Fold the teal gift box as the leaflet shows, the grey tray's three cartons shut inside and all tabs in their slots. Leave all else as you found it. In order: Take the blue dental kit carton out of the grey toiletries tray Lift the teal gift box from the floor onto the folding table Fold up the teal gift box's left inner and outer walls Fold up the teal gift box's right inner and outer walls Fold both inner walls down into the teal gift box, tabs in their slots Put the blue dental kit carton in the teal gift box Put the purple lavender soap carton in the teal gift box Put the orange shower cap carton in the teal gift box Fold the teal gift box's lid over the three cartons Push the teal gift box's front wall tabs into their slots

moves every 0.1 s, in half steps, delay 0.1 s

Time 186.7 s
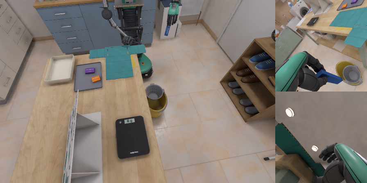C557 R474690498478503403509400495052t515513625i521580625m504581625r487581621l472582609e424657571 L560647509501600500527500596008t515466624i521443626m504443626r488450622l473448609e602608610

R503484539508496498500e452510520 Lt501495499i500503499
R496466530513492495500e429504516 Lm500502499
R486452519521486493500e406494508 Lt500496499
R479440512526482493500 L496498500i500503499
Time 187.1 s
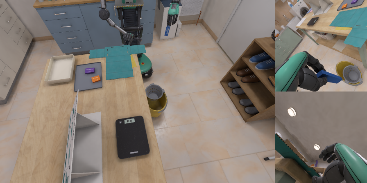C557 R475685506482512402507401487052t515513625i521580625m504581625r487581621l472582609e410658574 L561647509501600500527500596009t515467625i521443626m504443626r488450622l473448609e602608610

R480438504527482492500 L488498500496504502500t500497499
R484442500529482491500 L478496498494508506500i500502499
R491448496529482491500 L469494497490512508500t500497499
R495454491529480491500 L459494495488514511500t500496499
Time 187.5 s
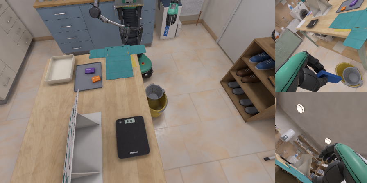C557 R471674506496534406504406466052t515514625i521580625m504581625r487581621l472582609e391652573 L557646509498600497531503595009t515467625i521443626m504443626r488450622l473448609e602608610

R498458488529480491500 L452496497484516513500t500493498i500503499
R499460487531482490500 L448496497484518513500t501491497i500504499m500502499
R497462486531482490500 L447496495484518513500t501490497i500505499m500503499
R497462486529480491500 L447496495484518513500
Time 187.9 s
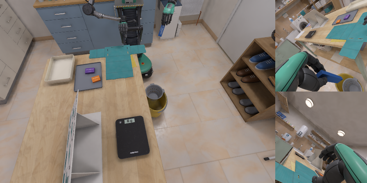C557 R471665504514556418504417444052t515514625i521580625m504581625r487581621l472582609e381645572 L545645508487598486543518588008t515466624i521443626m504443626r488450622l473448609e601611610

R496462484529480491500e458454482 L448496497484518513500t501490497i499507497m500504498
R496464484531482490500e462452480 L450496496484516513500t501491498i499507498
R498464483532482492500 L449496494485516515500t500492498i499506498
R498464485532482492500 L449496494485518515500t501490497i500506498
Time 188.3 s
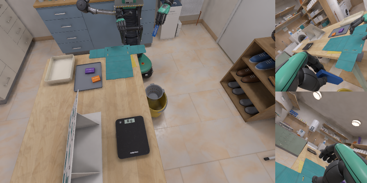C557 R471658501528571436508432427052t515514625i521580625m504581625r487581621l472582609e373635568 L533644506475594478551533580008t515466624i521443626m504444626r488450622l473448609e599617609

R497464486532482492500 L447498495484518513500t501491498m500503499
R496466484531480490500 L448498497484518513500t500492498i500505498
R498466483531480490500 L448498497484518513500t500493498
R498466483532482492500 L447498495484516513500t500494498i500504499
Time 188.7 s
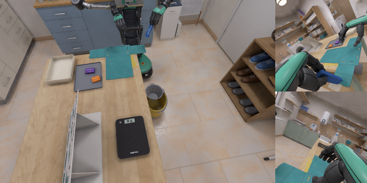C557 R471652499540580455514447416052t515514625i521580625m504581625r487581621l472582609e367625566 L523644505464589472557545569008t515466625i521443626m504443626r488450622l473448609e595626607

R498466483532482492500 L447498495484516513500
R498468483532482492500 L450498493484518513500t501494499m500503499
R498468483531482490500 L449498494484518513500
R499468482531480490500 L448494492484518513500
